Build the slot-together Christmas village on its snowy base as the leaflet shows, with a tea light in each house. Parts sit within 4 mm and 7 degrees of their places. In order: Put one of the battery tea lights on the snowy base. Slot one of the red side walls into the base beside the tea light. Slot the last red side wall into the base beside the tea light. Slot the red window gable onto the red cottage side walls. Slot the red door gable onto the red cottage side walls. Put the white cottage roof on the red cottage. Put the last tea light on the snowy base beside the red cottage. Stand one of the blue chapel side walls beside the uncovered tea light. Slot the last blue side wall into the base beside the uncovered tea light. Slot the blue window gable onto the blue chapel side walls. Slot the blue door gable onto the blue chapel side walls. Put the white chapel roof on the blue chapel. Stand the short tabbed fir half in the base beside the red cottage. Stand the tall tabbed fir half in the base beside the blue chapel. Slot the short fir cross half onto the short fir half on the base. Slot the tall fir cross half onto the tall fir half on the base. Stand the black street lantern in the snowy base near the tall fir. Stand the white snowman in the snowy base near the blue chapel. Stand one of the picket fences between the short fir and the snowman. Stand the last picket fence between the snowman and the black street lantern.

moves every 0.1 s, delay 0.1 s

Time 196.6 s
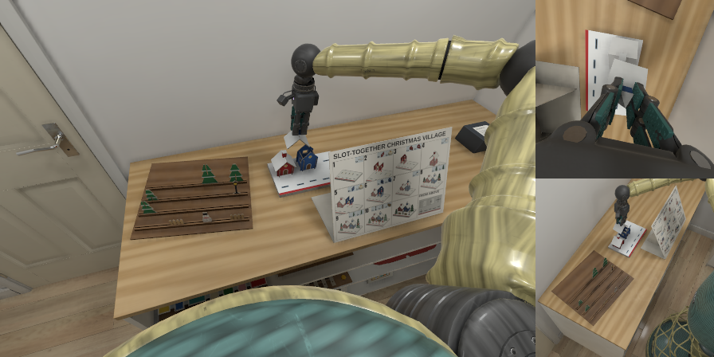C548 R533633430500600499483501599018e627552361 E476549

R524522503500492500500
R512520501501494500500
R504515499501496500500
R500510499500498499500
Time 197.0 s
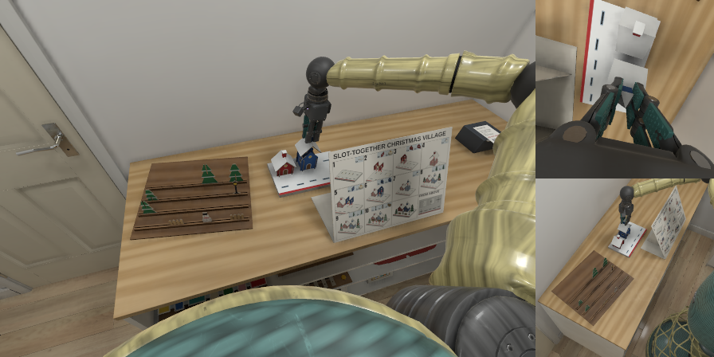C548 R540642430499600500474500597018e631556358 E476549

R500507500
R499504500500500500500
R499501499
hold
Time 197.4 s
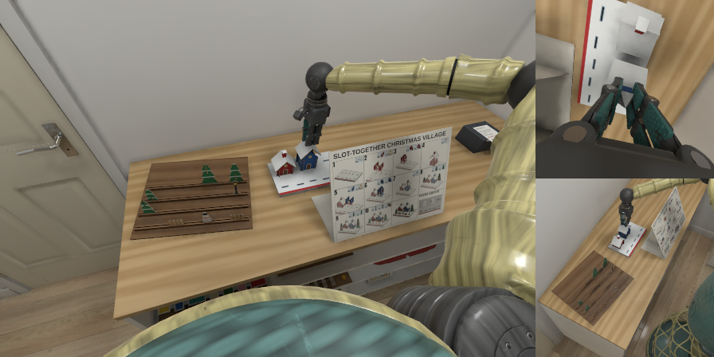C548 R540645431500600499473501596018e630556359 E476549

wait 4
R499499499
hold
hold
hold
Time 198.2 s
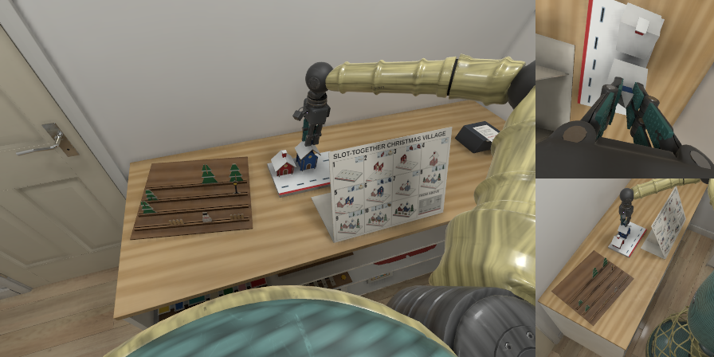C548 R540644430500600499473501596018e630556359 E476549

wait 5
R499504499
R499509499
R500509500
R500506500501500500500
R499504499
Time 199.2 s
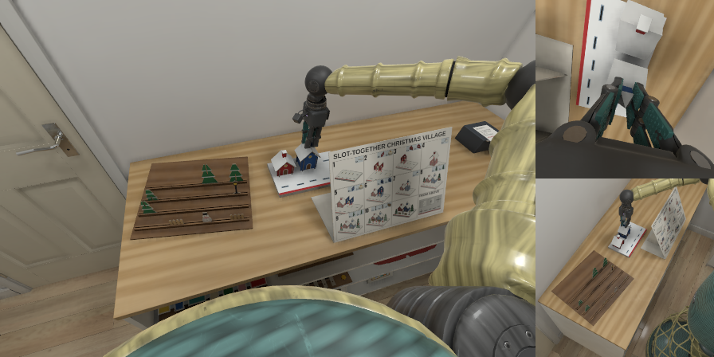C548 R540648430500600500474500596018e630557359 E476549

R499503499
hold
hold
R500501500500500500514
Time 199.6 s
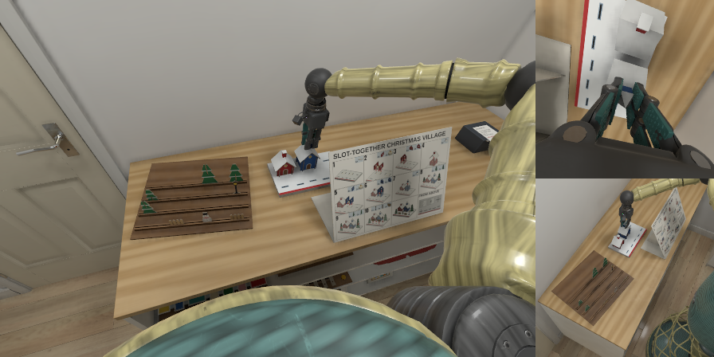C548 R540649431500600500474500596018e630557360 E476549

hold
hold
hold
hold
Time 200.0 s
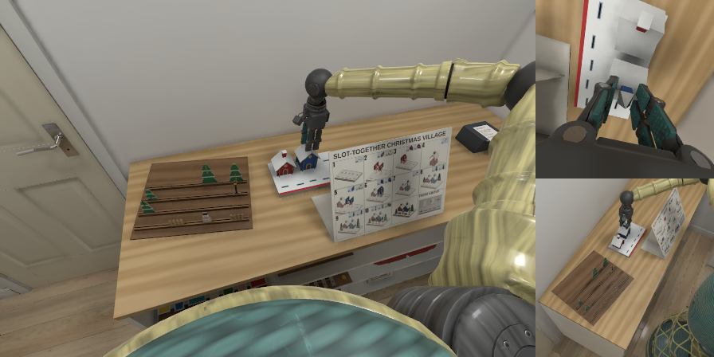C548 R540649431500600500474500596032e630557360 E476549

hold
hold
R499488499
R498476499
R495466498
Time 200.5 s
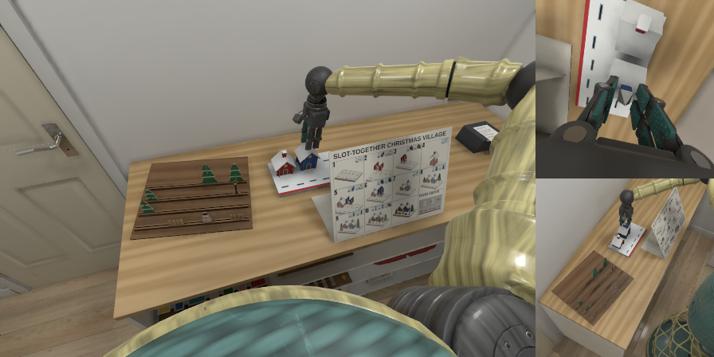C548 R539644430500600500473500596032e631556359 E476549

R489464495500501499500
R473472489500503499500
R458484483500503500500e481491513
R450494479499502500500e475492517
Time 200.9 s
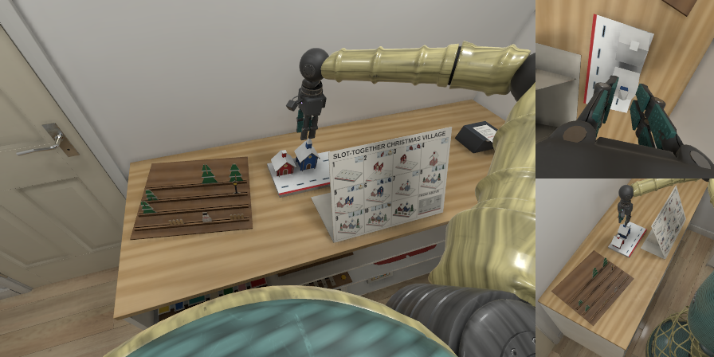C548 R529632426500600500476500597032e626551361 E476549

R449499479499502500500e471492519
R449501479e469492519
R450502479500501500513e469493518
R450504478500501501500
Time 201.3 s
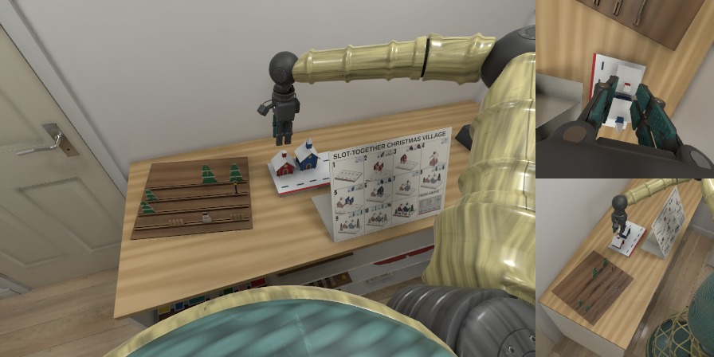C548 R507633417501600500479500598032e613547369 E476549

R450505478500501501500
R450505479
R450505479500501500500
R450506479
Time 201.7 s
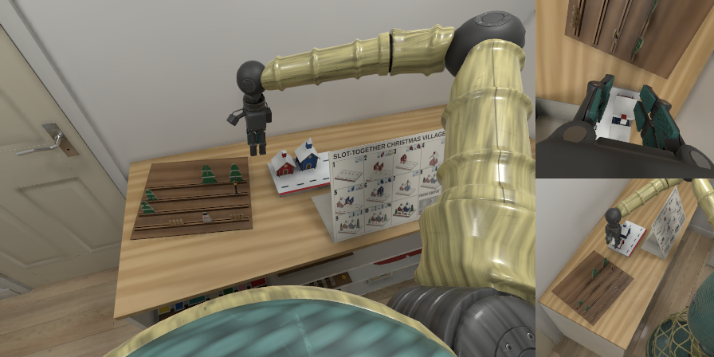C548 R483635407501600500480500598045e596544377 E476549

R450507479500501501500e460500514
R451507479500502501500e459502513
R451507479e456501512
R450506479500501501500e454500510
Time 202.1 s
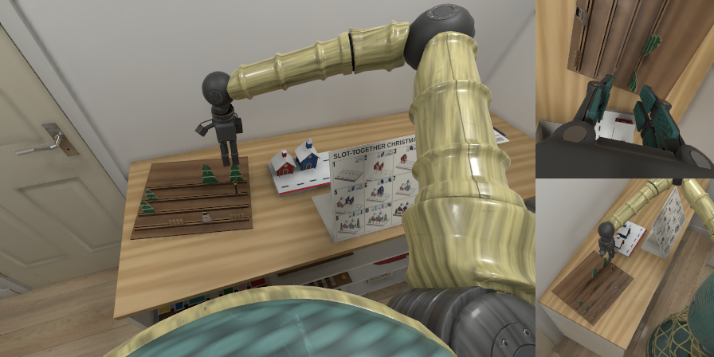C548 R464638399500600500482500598045e577544383 E476549

R450507479500501501500e455501508
R450506479e453503507
R451506479
R451508479500501500500
